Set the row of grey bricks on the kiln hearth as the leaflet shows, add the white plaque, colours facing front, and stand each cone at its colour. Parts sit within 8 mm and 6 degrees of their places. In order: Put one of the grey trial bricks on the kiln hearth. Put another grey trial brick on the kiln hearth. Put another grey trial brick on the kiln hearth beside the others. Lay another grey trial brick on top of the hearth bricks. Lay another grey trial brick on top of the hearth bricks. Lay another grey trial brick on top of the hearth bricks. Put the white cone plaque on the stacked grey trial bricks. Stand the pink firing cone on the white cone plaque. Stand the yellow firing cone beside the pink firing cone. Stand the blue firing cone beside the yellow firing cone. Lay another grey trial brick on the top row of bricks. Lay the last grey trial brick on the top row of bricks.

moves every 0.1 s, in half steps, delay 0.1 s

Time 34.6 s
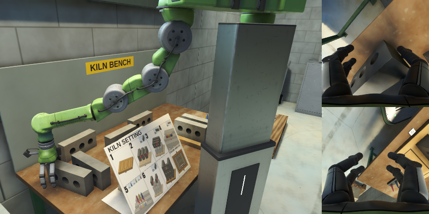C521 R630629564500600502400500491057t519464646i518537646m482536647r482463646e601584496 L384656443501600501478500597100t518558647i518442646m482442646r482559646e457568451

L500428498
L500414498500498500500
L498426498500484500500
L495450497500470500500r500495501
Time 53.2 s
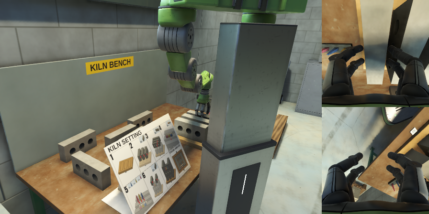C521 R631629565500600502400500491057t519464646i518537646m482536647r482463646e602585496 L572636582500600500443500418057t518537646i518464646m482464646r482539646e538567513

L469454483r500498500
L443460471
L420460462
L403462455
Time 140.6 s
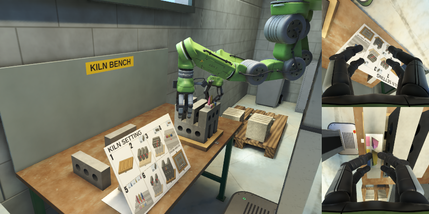C521 R578604560496600501416496554010t518487647i518513647m482521646r482479647e658555563 L525584460499600499504499400057t519536646i518463647m482464647r482536647e597544477

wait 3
Rt500501500i500500499
Rt500501500i500500499
Rt500499500i500501500m500501500r500499500
Rm500502500r500498500
Rt500498500i500502500m500503500r500497500
Rt500497500i500502500m500503500r500497500
Rt500496500i500503500m500503500r500497500
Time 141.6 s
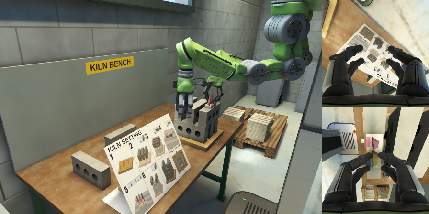C521 R578604560496600501416496554014t518485647i518515647m482523646r482477647e658555563 L525584460499600499504499400057t519536646i518463647m482464647r482536647e597544477

Rt500495500i500506500m500501500r500499500
Rm500498500r500502500
Rm500497500r500504500
R503494500i500501500m500496500
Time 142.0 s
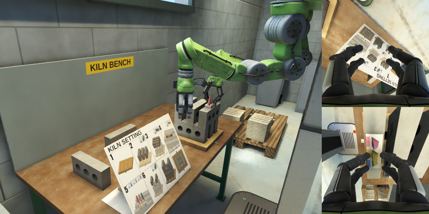C521 R578604560496600501416496554024t518480647i518520647m482524646r482476647e658555563 L525584460499600499504499400057t519536646i518463647m482464647r482536647e597544477

R504476501
R506454503
R509438505
R514438508
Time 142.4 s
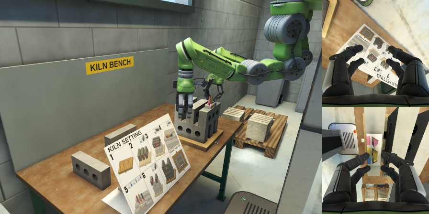C521 R578599560496600501416496554025t518479647i518521647m482520646r482479647e658553563 L525584460499600499504499400057t519536646i518463647m482464647r482536647e597544477

R532468527500500497500e516496507 Le500498500
R550504549
R549532571500500497500
R541546582
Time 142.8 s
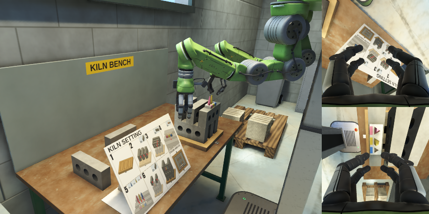C521 R585593567496600501416497554025t518479647i518521647m482520646r482479647e664552565 L525584460499600499504500400057t519536646i518463647m482464647r482536647e597544477

R530558588500500497500
R520562590
R514564590503500497500
R516566589
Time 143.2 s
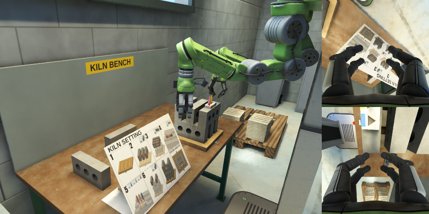C521 R591606586498600500416499554025t518479647i518521647m482520646r482479647e666559568 L525584460499600499504499400057t519536646i518463647m482464647r482536647e597544477

R511566587
R508568585501500499500
R506572585501502499500
R504578583503506500500
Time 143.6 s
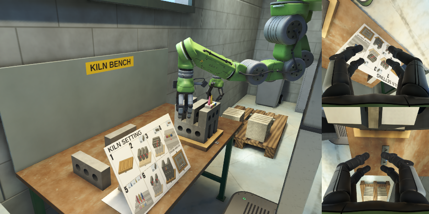C521 R592618602500600500416500554025t518479647i518521647m482520646r482479647e664563571 L525584460499600499504500400057t519536646i518463647m482464647r482536647e597544477

R500582579503508500500
R497584571503508500500
R496578560503508500500
R497564547
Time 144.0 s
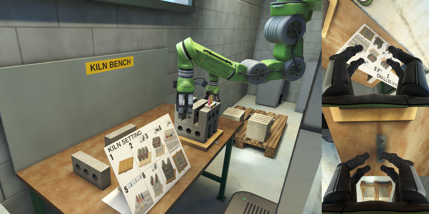C521 R592636619502600500419502558025t518479647i518521647m482520646r482479647e658567579 L525584460499600499504499400057t519536646i518463647m482464647r482536647e597544477

R498542531503502503500
R499524516
R499512507
R500506503
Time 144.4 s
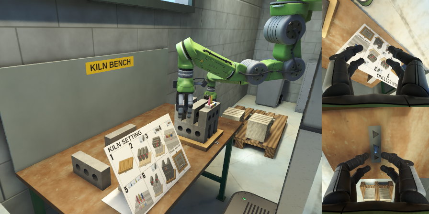C521 R591646627502600500420501560025t518479647i518521647m482520646r482479647e654569583 L525584460499600499504499400057t519536646i518463647m482464647r482536647e597544477

hold
hold
hold
hold
R501520499
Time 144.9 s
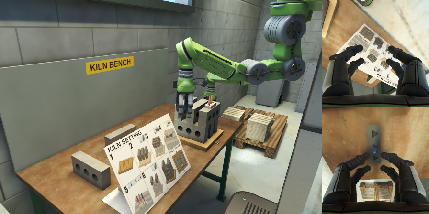C521 R591647627501600501420500560025t518479647i518521647m482520646r482479647e654569583 L525584460499600499504499400057t519536646i518463647m482464647r482536647e597544477

R503540497
R503550497
R501548499
R503538500
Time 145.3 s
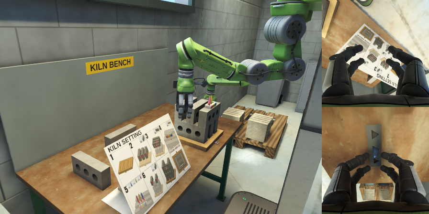C521 R591654627501600501420501560025t518479647i518521647m482520646r482479647e652570584 L525584460499600499504499400057t519536646i518463647m482464647r482536647e597544477

R503524500
R503512500
R501508499
hold
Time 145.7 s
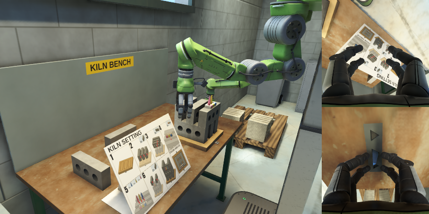C521 R591661627501600501420501560025t518479647i518521647m482520646r482479647e651571585 L525584460499600499504499400057t519536646i518463647m482464647r482536647e597544477

hold
hold
Rt500508500i500492500
R503498500
hold
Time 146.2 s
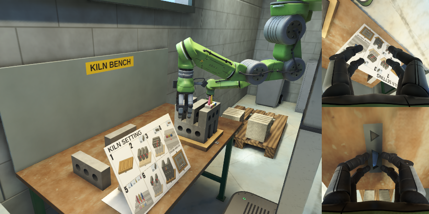C521 R591661627501600501420500560022t518481647i518519647m482520646r482479647e651571585 L525584460499600499504499400057t519536646i518463647m482464647r482536647e597544477

hold
Ri500498499
Rt501501499
Ri500497498
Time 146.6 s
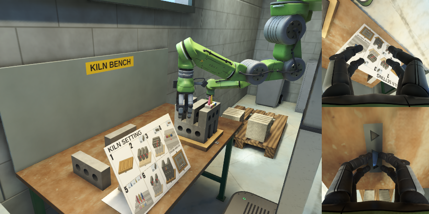C521 R591661627501600501420500560011t518487647i518514647m482520646r482479647e651571585 L525584460499600499504499400057t519536646i518463647m482464647r482536647e597544477

Rt501502498i500497498
Ri500496498
Rt499503498i500497499
Rt498503499i500497500
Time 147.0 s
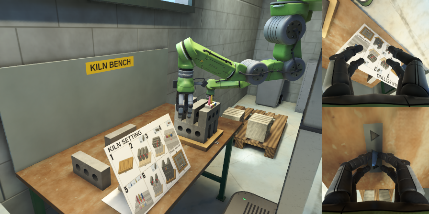C521 R591661627501600501420500560010t519487646i518513646m482520646r482479647e651571585 L525584460499600499504499400057t519536646i518463647m482464647r482536647e597544477

hold
hold
R503496500
R503492500
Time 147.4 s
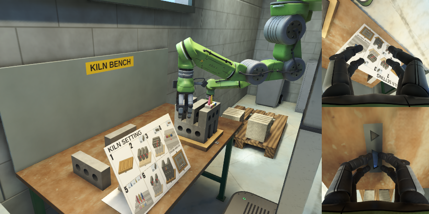C521 R591661627501600501420500560010t517487646i518513647m482520646r482479647e651571585 L525584460499600499504499400057t519536646i518463647m482464647r482536647e597544477

R501484499
R503474497
R504462498
R504456501
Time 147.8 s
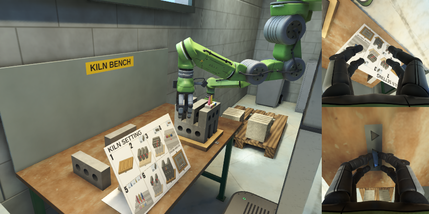C521 R591658626501600501420500560010t517487646i518513647m482520646r482479647e652570584 L525584460499600499504499400057t519536646i518463647m482464647r482536647e597544477

R503460500
R503470500
R500480500
R500490500
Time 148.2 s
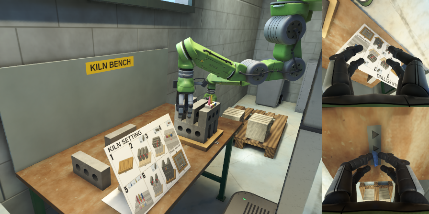C521 R591650626501600501420500560010t517487646i518513647m482520646r482479647e654569583 L525584460499600499504499400057t519536646i518463647m482464647r482536647e597544477

R501496501
R503498500
hold
hold
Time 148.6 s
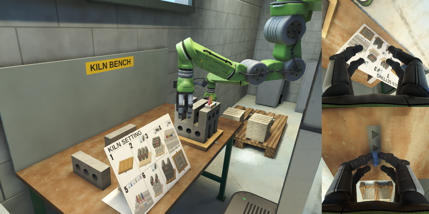C521 R591649626501600501420500560010t517487646i518513647m482520646r482479647e654569583 L525584460499600499504499400057t519536646i518463647m482464647r482536647e597544477

R504478487
R505456474
R504434460500500503500
R502422448
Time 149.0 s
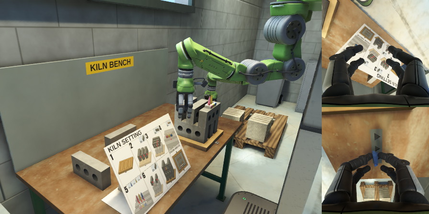C521 R592640622500600502420499560010t517487646i518513647m482520646r482479647e657568579 L525584460499600499504499400057t519536646i518463647m482464647r482536647e597544477

R502414442
R502414442499500501500e520486475
R504416440500500503500e522488477
R505420439499500501500
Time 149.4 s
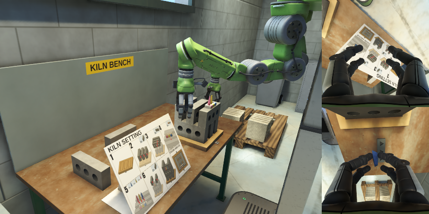C521 R592622609498600503420497560010t517487646i518513647m482520646r482479647e663565573 L525584460499600499504499400057t519536646i518463647m482464647r482536647e597543477

R505424436499500501500
R503426432499500501500
R502430425499500501500
R499434422499500501500
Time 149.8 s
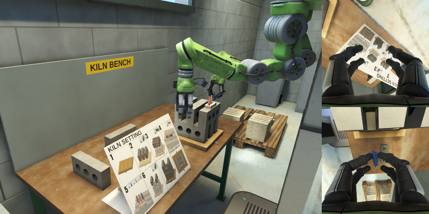C521 R592608597496600503420495560010t517487646i518513647m482520646r482479647e666561569 L525584460499600499504499400057t519536646i518463647m482464647r482536647e597543477

R496440417499500501500
R491446413497500503500
R484454411
R476464414499500501500e480482489
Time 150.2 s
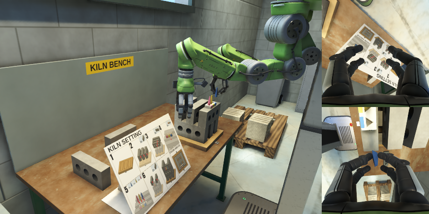C521 R590595576494600503420493560010t517487646i518513647m482520646r482479647e668553565 L525584460499600499504499400057t519536646i518463647m482464647r482536647e597543477

R467476430e466490490
R460488449e460494493
R472512474
R491534492
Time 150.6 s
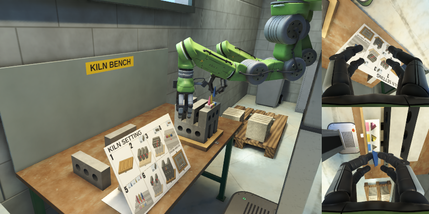C521 R582592565494600503420493560010t517487646i518513647m482520646r482479647e662552564 L525584460499600499504499400057t519536646i518463647m482464647r482536647e597543477

R503536500
R504526501
R503514500
R503508500500500503500
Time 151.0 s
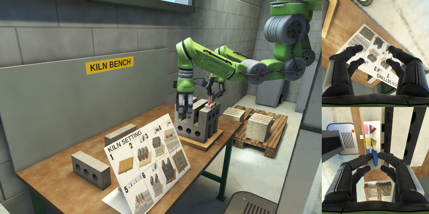C521 R582599565494600503420494560010t517487646i518513647m482520646r482479647e662555564 L525584460499600499504499400057t519536646i518463647m482464647r482536647e597543477

hold
Rt501498501i500502500
R503500500
hold
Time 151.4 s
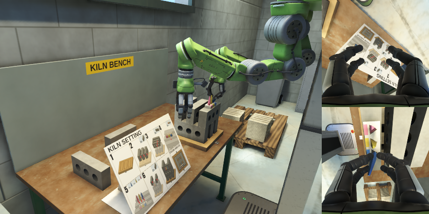C521 R582600565493600503420493560008t518488646i518512646m482520646r482479647e662556564 L525584460499600499504499400057t519536646i518463647m482464647r482536647e597543477

hold
hold
hold
R503498500499500501500
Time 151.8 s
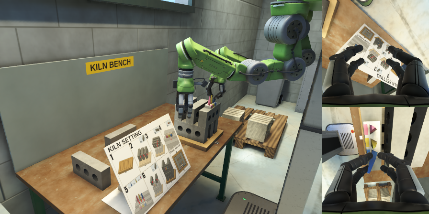C521 R582600565493600503420493560010t518487646i518513646m482520646r482479647e662556564 L525584460499600499504499400057t519536646i518463647m482464647r482536647e597543477

R504496501497498506500
R504496501497498509500
R506496503497496509500
R506494503496496510500
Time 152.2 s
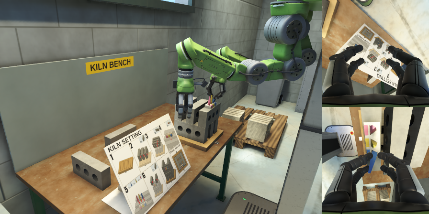C521 R582599565488599501419490558010t518487646i518513646m482520646r482479647e665557564 L525584460499600499504499400057t519536646i518463647m482464647r482536647e597543477

R507494501496496510500
R506496500495496511500
R506496500495494511500
R506496500495494511500
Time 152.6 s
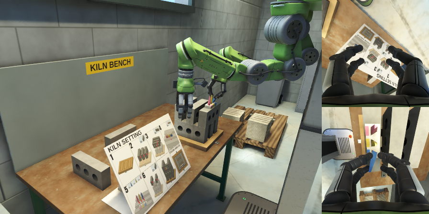C521 R582598565481598497419486556010t518487646i518513646m482520646r482479647e669559564 L525584460499600499504499400057t519536646i518463647m482464647r482536647e597543477

R507496501496494513500
R507496501496494513500
R507496501496494513500
R507496501495492514500
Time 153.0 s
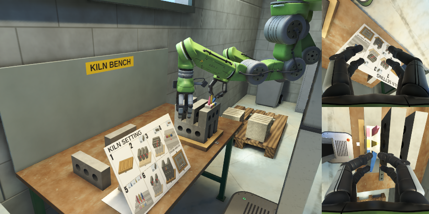C521 R583597565471596493418479553010t518487646i518513646m482520646r482479647e675562564 L525584460499600499504499400057t519536646i518463647m482464647r482536647e597543477

R507496501495492514500
R506496500493492513500
R506496500495492511500
R507496501496492513500
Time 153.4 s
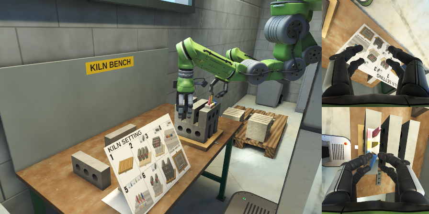C521 R583597565463592487417474549010t518487646i518513646m482520646r482479647e680564564 L525584460499600499504499400057t519536646i518463647m482464647r482536647e597543477

R507494501496492513500
R508496500495492511500
R508496500495494511500
R507496501495494511500
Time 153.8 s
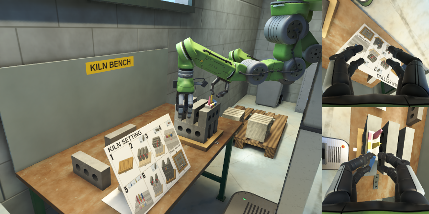C521 R584596564456588482417468545010t518487646i518513646m482520646r482479647e685565563 L525584460499600499504499400057t519536646i518463647m482464647r482536647e597543477

R504496501496492510500
R504498501497492509500
R504498501496494507500
R506498500496496507500
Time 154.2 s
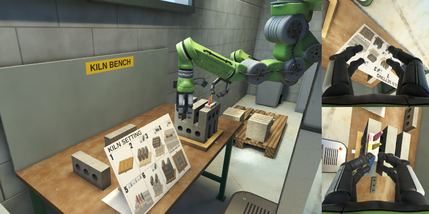C521 R585595565452584477417464542010t518487646i518513646m482520646r482479647e688566562 L525584460499600499504499400057t519536646i518463647m482464647r482536647e597543477

R504498498496496507500
hold
hold
R503498503496500502500t500494500i500506500m500499500r500502500
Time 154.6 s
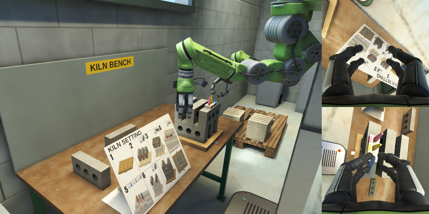C521 R585595564449582474417462541010t518487646i518513646m482520646r482479647e689566562 L525584460499600499504499400057t519536646i518463647m482464647r482536647e597544477

R503498503490500502500t500492500i500507500m500501500r500501500
R503502503484500502500r500499500
R502502504480500503500m500501500r500499500
R502502504477502504500
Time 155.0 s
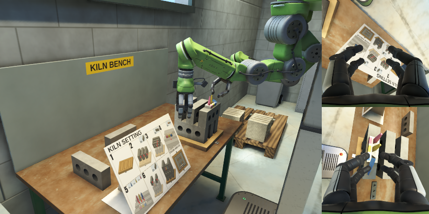C521 R585595565448578466418465545024t518479646i518520646m482521646r482479647e688566561 L525584460499600499504499400057t519536646i518463647m482464647r482536647e597544477

R503502506476502505500i500501500
R504506504473502505500
R504506504470502505500
R503506506469502507500
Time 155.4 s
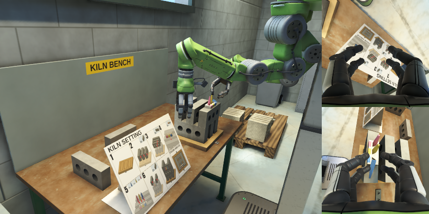C521 R585596565445569452419472552025t518479646i518520646m482521646r482479647e688567560 L525584460499600499504499400057t519536646i518463647m482464647r482536647e597544477

R502506507469500507500
R502506507468500505500
R503508506468502505500
R503508506468502505500
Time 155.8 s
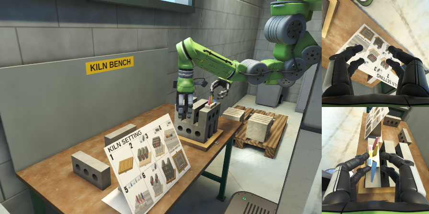C521 R584597566443555439421481558025t518479646i518520646m482521646r482479647e686568561 L525584460499600499504499400057t519536646i518463647m482464647r482536647e597544477

R503508506469502507500
R503508506470502505500
R503508506470502505500
R503506506473502505500
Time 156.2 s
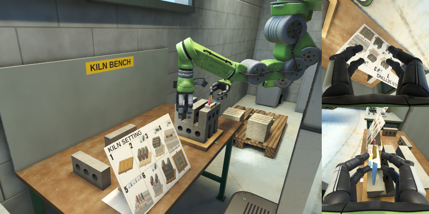C521 R584598567440535429422493562025t518479646i518520646m482521646r482479647e682570563 L525584460499600499504499400057t519536646i518463647m482464647r482536647e597544477

R504506504473502505500
R503506503476502505500
R503506503480500503500
R504506501483500503500
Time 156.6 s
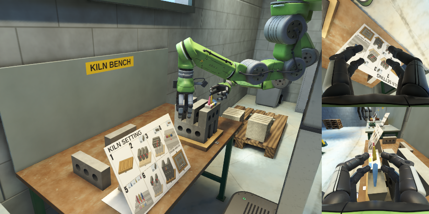C521 R584599568438522425423500564025t518479646i518520646m482521646r482479647e681571564 L525584460499600499504499400057t519536646i518463647m482464647r482536647e597544477

R503502503486502503500
R503502500
hold
hold
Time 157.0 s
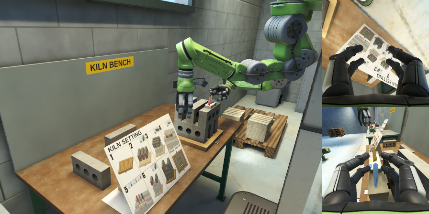C521 R585600568437515424423504564025t518479646i518520646m482521646r482479647e680572565 L525584460499600499504499400057t519536646i518463647m482464647r482536647e597544477

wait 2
R503508500
R503518500
R503522500499500499500
R504520501
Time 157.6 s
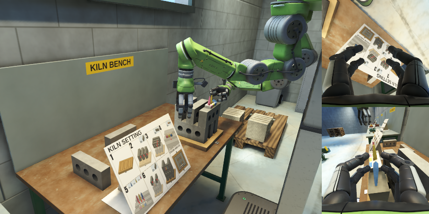C521 R585602568437515424423504564025t518479646i518520646m482521646r482479647e679573565 L525584460499600499504499400057t519536646i518463647m482464647r482536647e597544477

R504514501
R501508501
hold
R503500500
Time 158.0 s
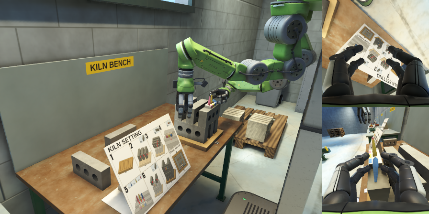C521 R585605568437515424423505564025t518479646i518520646m482521646r482479647e679573566 L525584460499600499504499400057t519536646i518463647m482464647r482536647e597543477

hold
hold
Rm500492500r500508500
hold
hold
